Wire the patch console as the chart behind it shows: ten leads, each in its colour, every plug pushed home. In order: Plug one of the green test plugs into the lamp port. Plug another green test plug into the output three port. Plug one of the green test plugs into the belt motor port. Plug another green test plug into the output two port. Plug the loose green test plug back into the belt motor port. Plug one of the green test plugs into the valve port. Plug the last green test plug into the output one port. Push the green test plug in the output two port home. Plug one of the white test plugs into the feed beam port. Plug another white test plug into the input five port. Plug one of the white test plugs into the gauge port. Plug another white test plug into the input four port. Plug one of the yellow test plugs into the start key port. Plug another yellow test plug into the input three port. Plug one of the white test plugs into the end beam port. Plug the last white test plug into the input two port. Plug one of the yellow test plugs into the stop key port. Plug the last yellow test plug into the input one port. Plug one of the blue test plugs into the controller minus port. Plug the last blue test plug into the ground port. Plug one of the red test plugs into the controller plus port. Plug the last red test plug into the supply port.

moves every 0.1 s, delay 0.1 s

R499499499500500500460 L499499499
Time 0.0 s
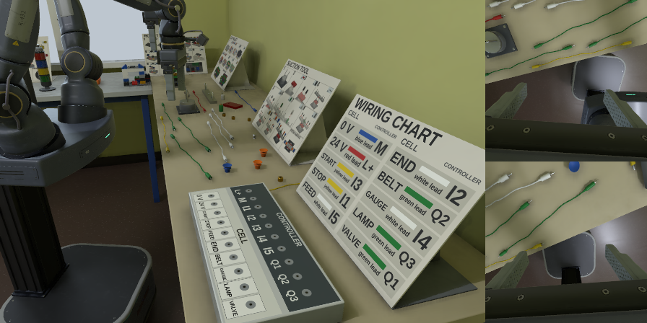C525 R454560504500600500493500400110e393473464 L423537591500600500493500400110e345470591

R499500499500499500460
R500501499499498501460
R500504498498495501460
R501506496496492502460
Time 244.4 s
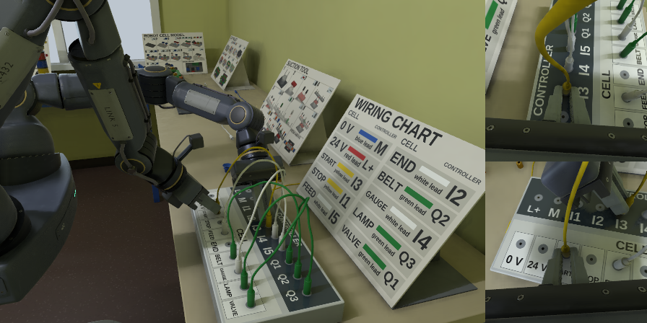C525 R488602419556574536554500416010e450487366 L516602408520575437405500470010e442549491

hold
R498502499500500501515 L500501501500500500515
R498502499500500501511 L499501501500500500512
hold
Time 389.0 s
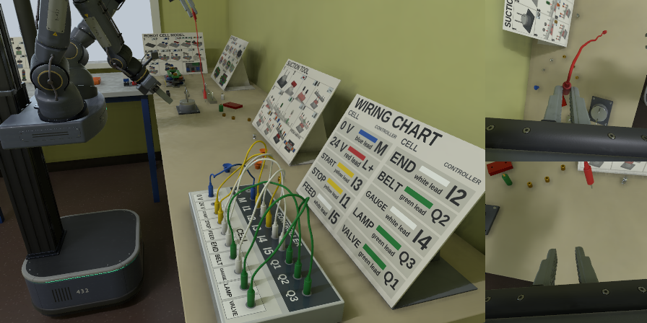C525 R432583575558574533549500413025e379472521 L453510618547588490415542468010e365485668

L498494469502500497500
L497495472502500497500e508499485
L497495476501500497500
L498495480501500497500
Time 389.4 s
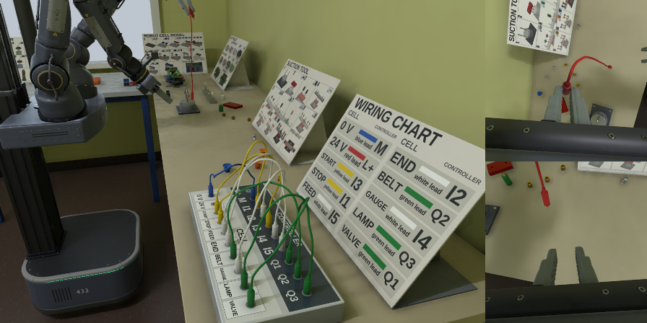C525 R432583575558574533549500413025e380472521 L453508604552585493418547469010e369484659

L498496485501500498500
L498497488
L498497491500500499500
L498497494
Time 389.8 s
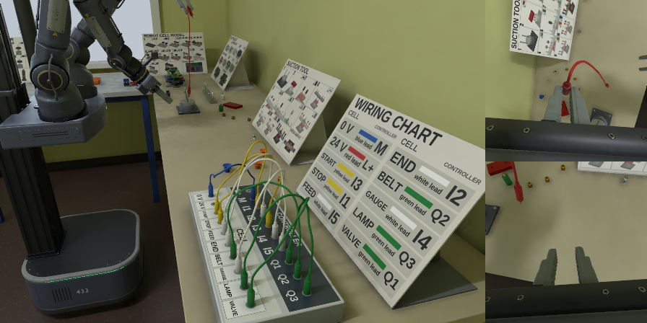C525 R432583575558574533549500413025e380472521 L453507599553584494418549469010e370483655

L498498497
hold
hold
hold
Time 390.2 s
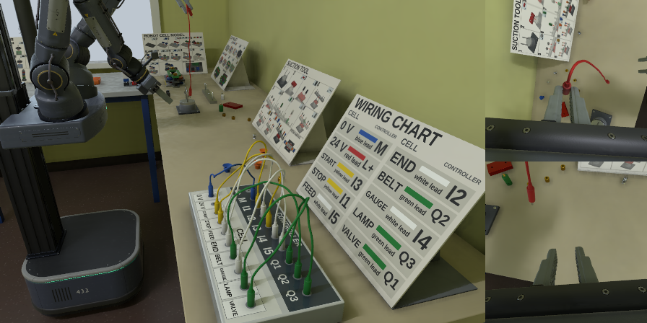C525 R432583575558574533549500413025e380472521 L452506598554584494419550469010e370483655

hold
hold
L498499501
hold
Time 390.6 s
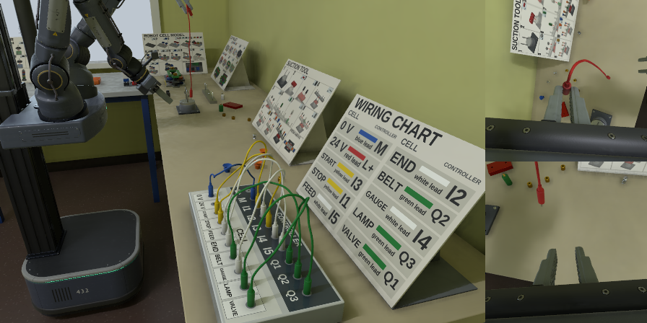C525 R432583575558574533549500413025e380472521 L452506598554584494419549469010e370483655

hold
hold
hold
hold
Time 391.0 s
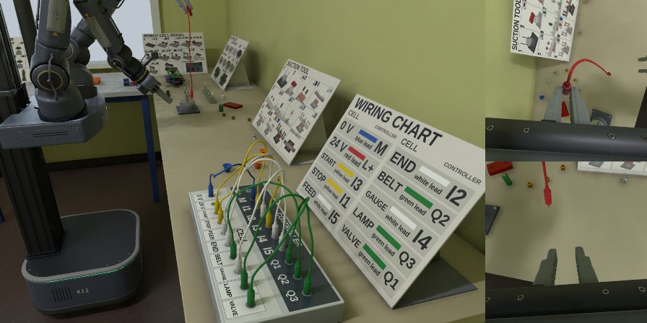C525 R432583575558574533549500413025e380472521 L452506598554584494419550469010e370483655

hold
hold
hold
hold
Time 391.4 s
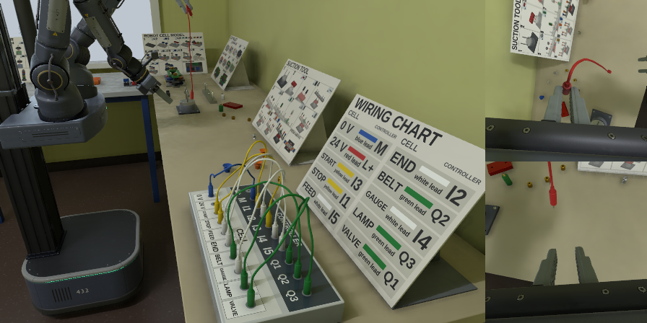C525 R432583575558574533549500413025e380472521 L452506598554584494419549469010e370483655

hold
hold
hold
hold
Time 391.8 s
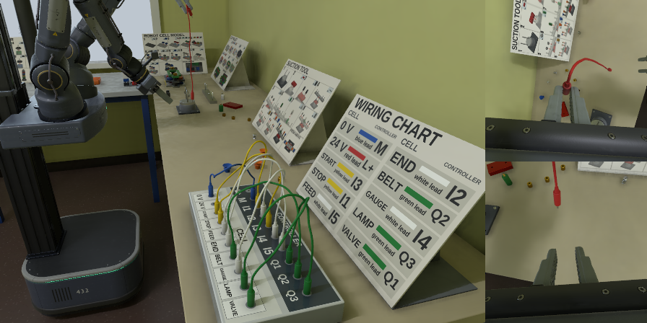C525 R432583575558574533549500413025e380472521 L452506598554584494419549469010e370483655

hold
hold
hold
hold
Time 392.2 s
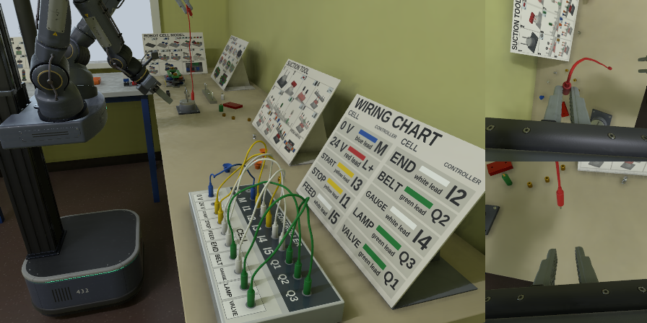C525 R432583575558574533549500413025e380472521 L452506598554584494419549469010e370483655

hold
hold
hold
hold
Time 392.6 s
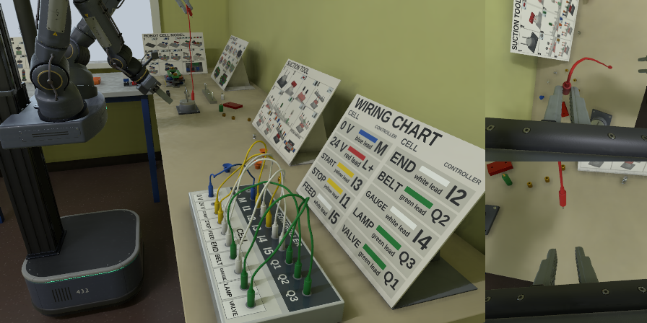C525 R432583575558574533549500413025e380472521 L452506598554584494419549469010e370483655

hold
hold
hold
hold
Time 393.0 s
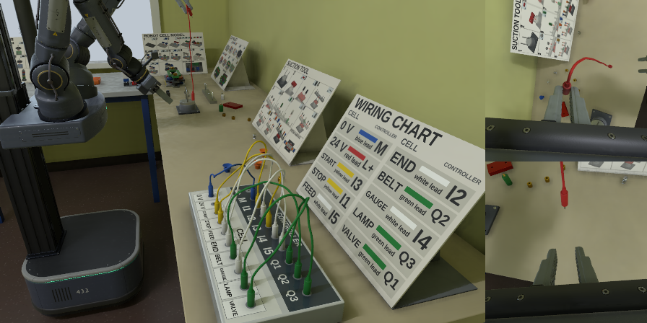C525 R432583575558574533549500413025e380472521 L452506598554584494419549469010e370483655

hold
hold
hold
hold
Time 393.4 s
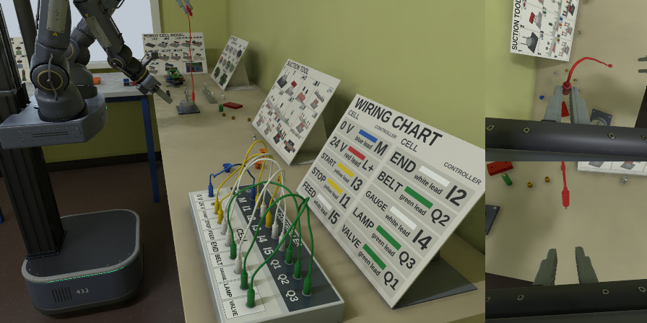C525 R432583575558574533549500413025e380472521 L452506598554584494419549469010e370483655

hold
hold
hold
hold
hold
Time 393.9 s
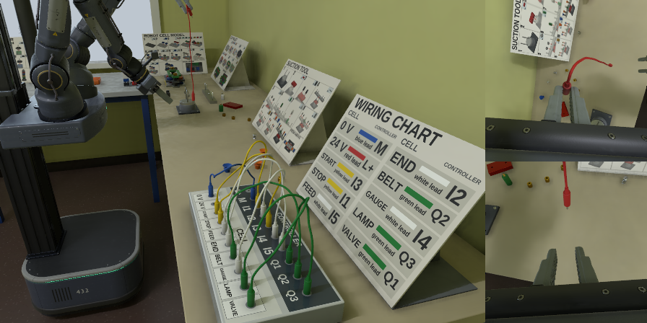C525 R432583575558574533549500413025e380472521 L452506598554584494419549469010e370483655

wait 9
R500499501500500500505
R502499502
R505498503500501501500
R507498504500502501500
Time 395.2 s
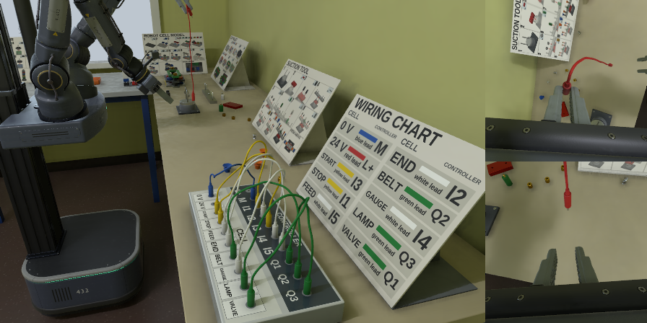C525 R433583576558574533549500413025e380472522 L452506598554584494419550469010e370483655

R510498506500502501500
R512499506499502501500
R514499506499502501500
R514499506500502501500
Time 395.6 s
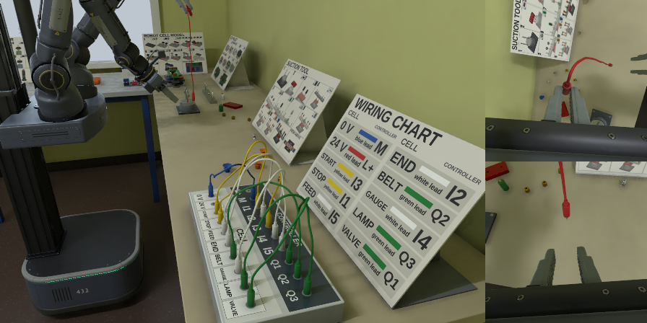C525 R438583578558576531546501411030e381472526 L452506598554584494419550469010e370483655

R514499506500503501503
R513499506
R511498505499502501500
R510498503500502501494
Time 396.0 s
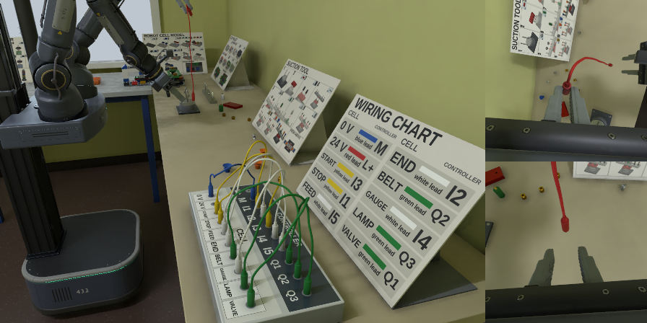C525 R444583580558576529544501410033e383472530 L452506598554584494419549469010e370483655

R507498503500501501500
R504499501
R501499501500500500504
hold
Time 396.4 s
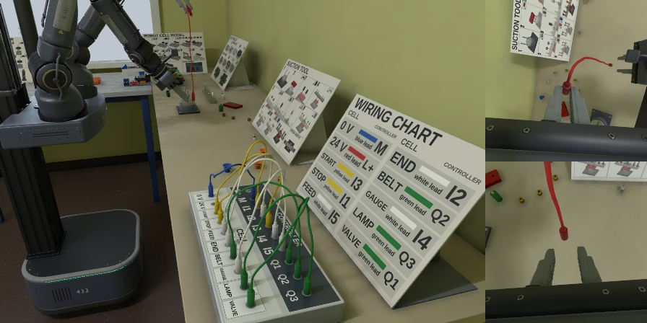C525 R447582581557577528543501410027e383472533 L452506598554584494419549469010e370483655

hold
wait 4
R500499501500500500496
R502499502
R504499502
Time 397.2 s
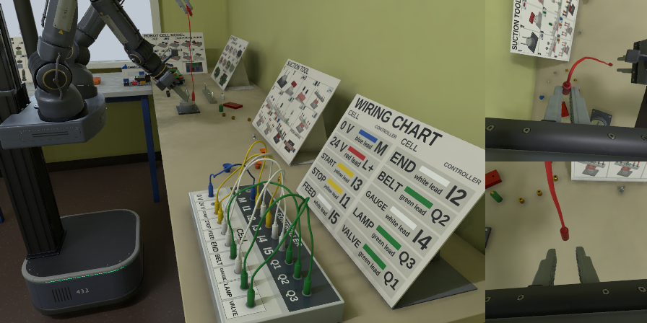C525 R447582582557577528543502410027e383472533 L452506598554584494419550469010e370483655

R505499502
R507498503500500499500
R508498504
R507498504
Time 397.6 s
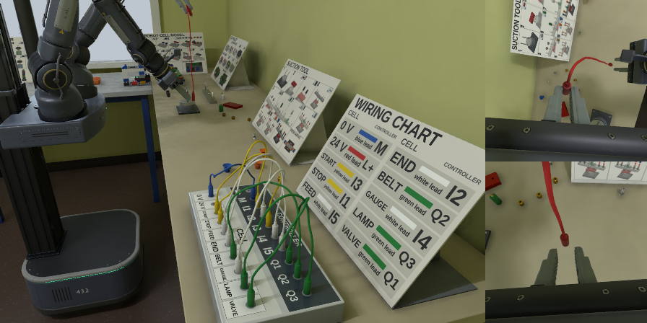C525 R450582583557577528543501409023e384473535 L452506598554584494419549469010e370483655

R506498504
R504498502
R502499502
hold
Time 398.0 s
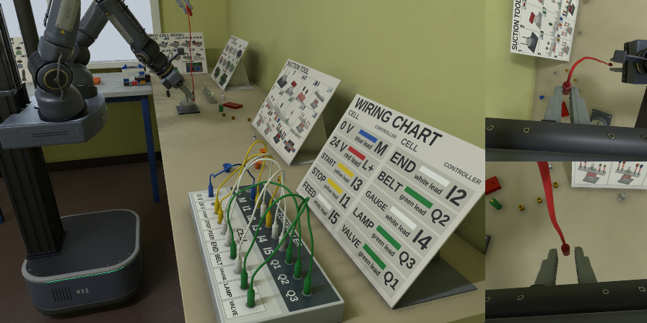C525 R452582584557577528542501409023e385473537 L452506598554584494419549469010e370483655

hold
hold
R499499500500501500476
hold
hold
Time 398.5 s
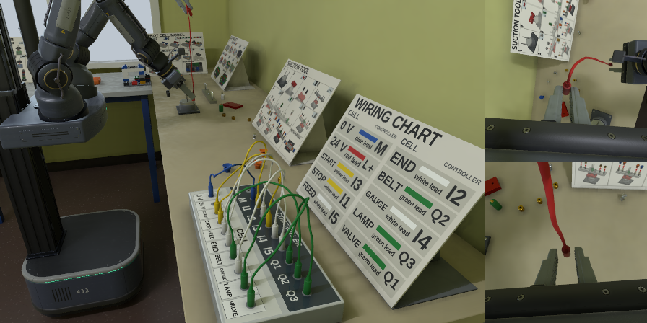C525 R452582584558577528542501409023e385473538 L452506598554584494419549469010e370483655

hold
hold
hold
hold
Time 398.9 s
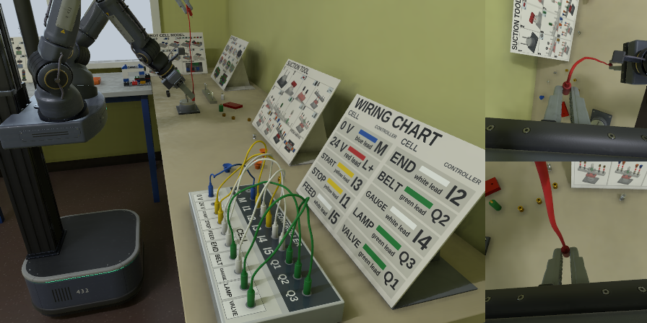C525 R453582584558577528542501409010e385473538 L452506598554584494419549469010e370483655

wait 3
R499498500 L499502501
R498497499 L501505501499500500500
R497494499 L503509502497501501500
R495492499 L505514503495501502500
R494490498500500499500 L507519505494502503500
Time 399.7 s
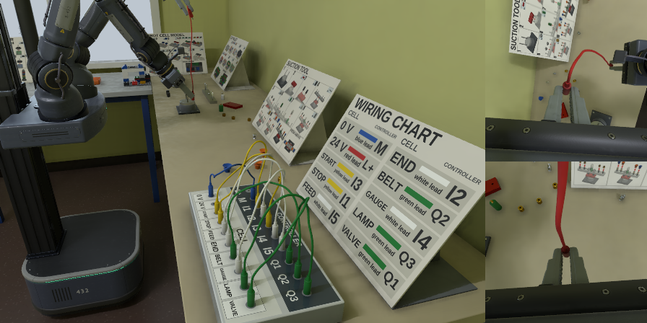C525 R452580584558577528542501409010e382471538 L453509599553585491418548469010e371484658

R493489498 L508522506493502503500
R491487498 L510527506491503504500e511517518
R491486498 L510528506491503504500
R490486497 L511531506490503505500
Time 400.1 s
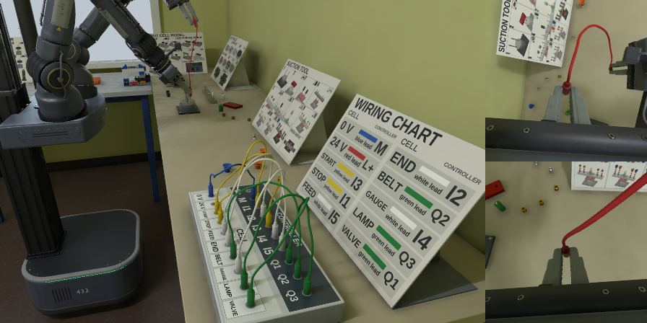C525 R449576583558576528542501409010e374468539 L458520601548586480415540467010e374490664

R490487496499500500500 L511531506490503505500
R490489497 L510532506490503505500
R492488498e470497532 L508530506490503504500
R494488498e473499530 L506531505490503504500
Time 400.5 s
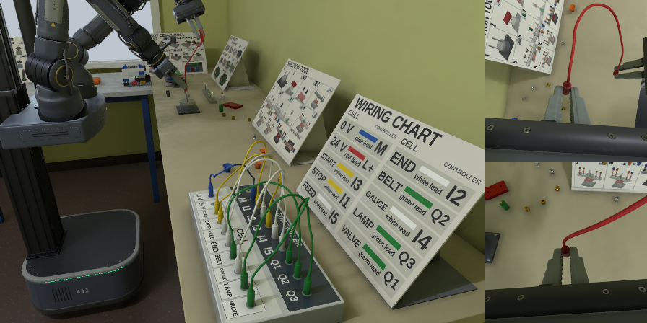C525 R446571582558577527542501409010e366466544 L462531603541585468411530466010e377496669

R496489499500500499500e480500523 L504532505490503504500
R498493498 L503532505490503505500
R498496498 L502534505489503505500
R499498499 L499533505489504505500e507534519
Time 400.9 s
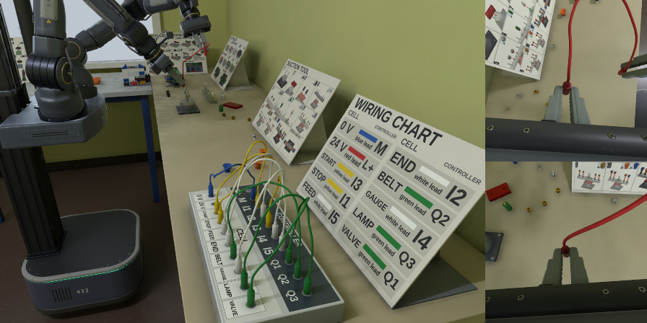C525 R444567581558576527542500409010e356466554 L464546606533581452408518466010e381510678

L497532505489504505500
L498530505490503505500
L499527504491502504500
L499523502493502503500
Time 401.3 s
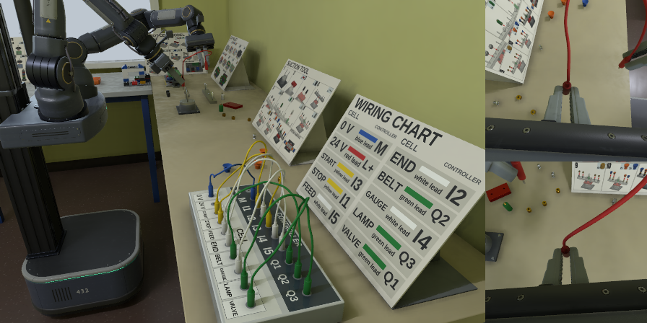C525 R444567581558577527542500409010e356466554 L464558608526576440405507468010e383520684

L499518502494502503500
L499513501496501502500
L499508501498501501500
hold
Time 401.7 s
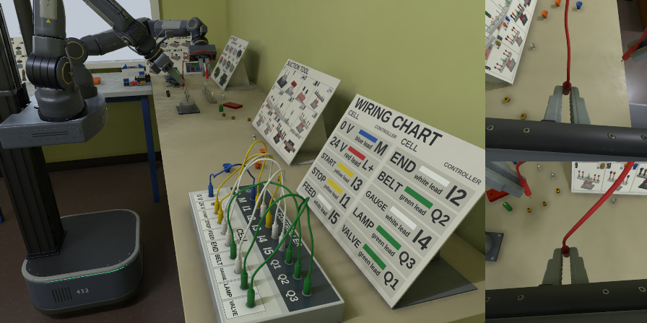C525 R444567581558577527542500409010e356466554 L464567609521571433405501470010e384529687

hold
L499499499500500500500
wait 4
L500500499
hold
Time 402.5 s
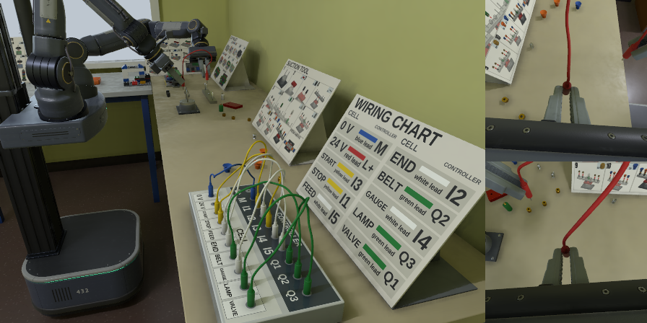C525 R444567581558577527542500409010e356466554 L464567609521571433404500471010e384529687

hold
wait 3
B500496500
B500490500
B500482500
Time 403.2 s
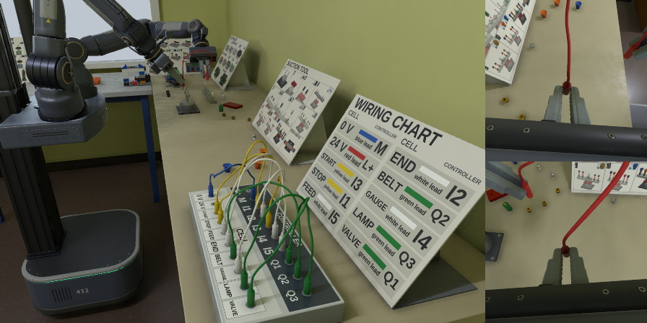C525 R444567581558577527542500409010e357466553 L464568609521571432404500471010e384529686

B499474500
B499467500
B499459500
B500454500
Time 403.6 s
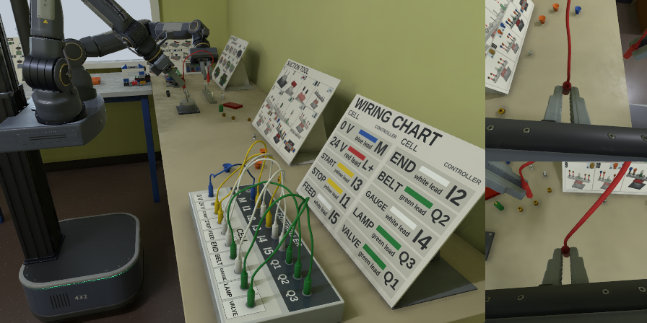C525 R447567571558577527542500409010e359466543 L467567599521571432404500471010e386529676

B499448500
B499441500
B499436499
B499432499
